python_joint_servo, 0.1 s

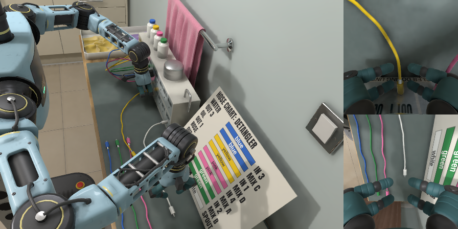R joints 75 82 -76 111 88 -90 29, 417 -383 911, 0 0 -100, 100 0 0, 24, tips 19 -20 109, 19 20 109, -19 20 109, -19 -20 109. L joints 74 42 -90 99 70 -78 -32, 498 155 815, 13 0 -99, 3 100 0, 22, tips 19 19 109, 19 -19 109, -19 -20 109, -19 19 109. Torso joints 656. Base. Camera 224 -723 1590, 31 65 -69, 93 -34 10
right.servo_j([1.311, 1.437, -1.329, 1.943, 1.530, -1.566, 0.503])
right.gripper.move(0.024)
right.move_thumb(0.019, -0.020, 0.109)
right.move_index(0.019, 0.020, 0.109)
right.move_middle(-0.019, 0.020, 0.109)
right.move_ring(-0.019, -0.020, 0.109)
left.servo_j([1.297, 0.725, -1.566, 1.727, 1.225, -1.357, -0.560])
left.gripper.move(0.022)
left.move_thumb(0.019, 0.019, 0.109)
left.move_index(0.019, -0.019, 0.109)
left.move_middle(-0.019, -0.020, 0.109)
left.move_ring(-0.019, 0.019, 0.109)
torso.move(0.656)
base.move(0.000, 0.000, 0.000)

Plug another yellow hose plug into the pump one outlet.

right.move_index(0.019, 0.021, 0.109)
right.move_middle(-0.019, 0.021, 0.109)
right.move_ring(-0.019, -0.021, 0.109)
left.servo_j([1.296, 0.727, -1.570, 1.733, 1.213, -1.354, -0.552])
left.gripper.move(0.023)
left.move_index(0.019, -0.020, 0.108)
left.move_middle(-0.019, -0.019, 0.108)
left.move_ring(-0.019, 0.020, 0.109)
